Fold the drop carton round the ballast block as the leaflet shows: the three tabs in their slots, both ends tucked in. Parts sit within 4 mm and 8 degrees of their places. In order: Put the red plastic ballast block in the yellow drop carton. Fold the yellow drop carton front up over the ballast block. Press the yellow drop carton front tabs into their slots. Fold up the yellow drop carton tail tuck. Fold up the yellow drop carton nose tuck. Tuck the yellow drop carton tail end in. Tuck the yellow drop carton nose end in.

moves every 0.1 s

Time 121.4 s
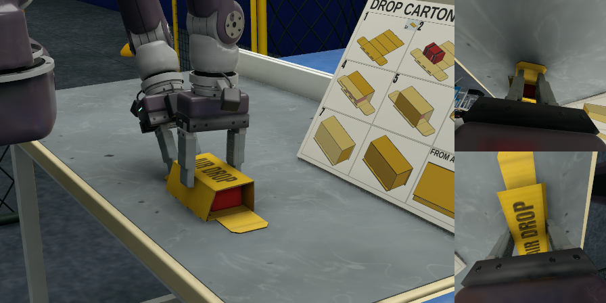C518 R490597513493600497411492455066e478475493 L480601535524586456588500547027e443487548

R498499499500500501492
R498499500
R498500500
hold
L500503499
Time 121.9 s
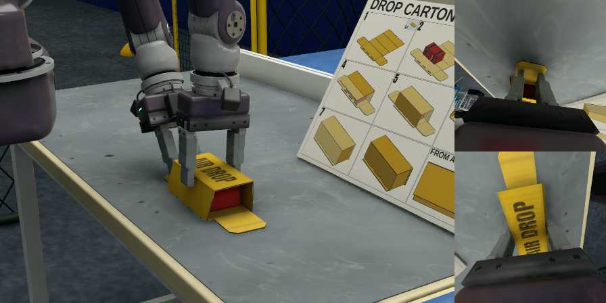C518 R490596513492600496411491456064e478475493 L480601535524586456588500547027e443487548

R499501500500499500493
R499500500
R499500500500499501500
R499499500499499502500
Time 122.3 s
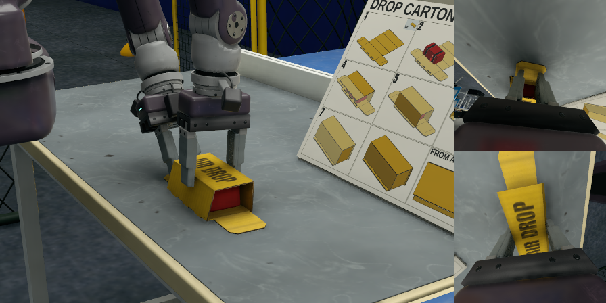C518 R490596513491600496411490456064e479475493 L480601535524586456588500547027e443487548

R500499500499499502500
R500499500499499503500
R500498501498499503500
R500499501499499502500
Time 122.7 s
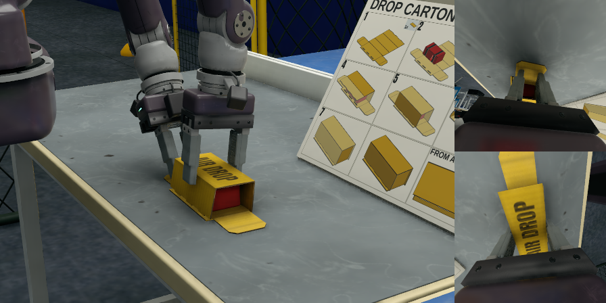C518 R491596514487599494411485457061e480476493 L480601535524586456588500547027e443487548

R500500500500499502493
R499499500499499502500
R499499500499499502493
R499500500499499502500
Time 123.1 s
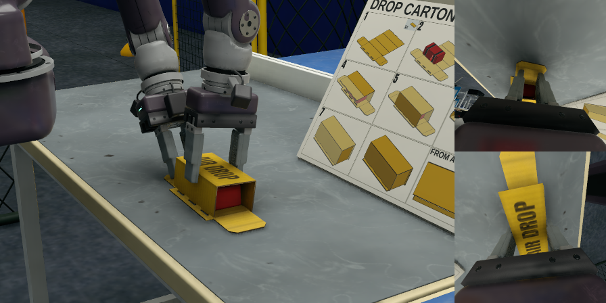C518 R491596514485599493412483457061e481477493 L480601535524586456588500547027e443487548

hold
R499500500
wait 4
R498500500500499500500
R498500500500499499500
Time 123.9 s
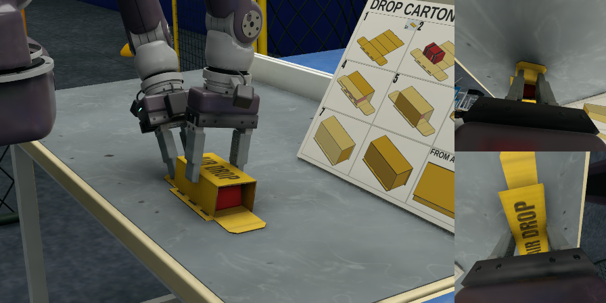C518 R491596514484598492412482457061e481477493 L480601535524587456588500547027e443487548

R498500500501499498500
hold
R498500500501499499500
R498501500501499498500
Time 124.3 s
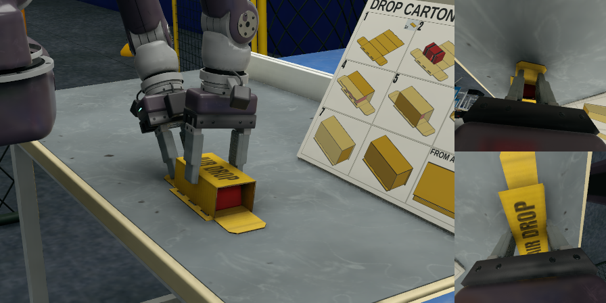C518 R491596514486599494411485456061e480477493 L480601535524587456588500547027e443487548

R498501500501499498500
R498501500501499497500
R498501500502499497500
R498501500502499497500
